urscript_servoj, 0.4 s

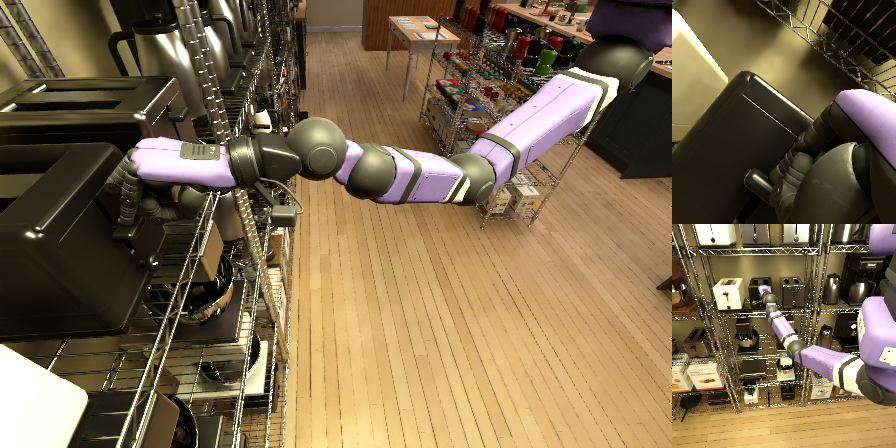R joints -52 61 61 19 -35 -10, 584 638 1486, 60 45 -66, 53 39 75, 0, tips 21 45 80, 18 51 120, 6 37 87, -9 31 78, -20 32 71. Torso joints 499. Base. Camera 265 790 1730, 26 -67 -70, -93 -37 0
servoj([-0.9156, 1.0657, 1.0626, 0.3401, -0.6063, -0.1773])
rq_move(255)
set_thumb([0.021, 0.045, 0.080])
set_index([0.018, 0.051, 0.120])
set_middle([0.006, 0.037, 0.087])
set_ring([-0.009, 0.031, 0.078])
set_little([-0.020, 0.032, 0.071])
set_torso([0.499])
set_base([0.000, 0.000, 0.0000])

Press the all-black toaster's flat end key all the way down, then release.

servoj([-0.9144, 1.0294, 1.0515, 0.3299, -0.5668, -0.1605])
set_index([0.018, 0.049, 0.119])
set_ring([-0.008, 0.031, 0.079])
set_little([-0.019, 0.032, 0.071])
set_base([0.000, 0.000, 0.0001])
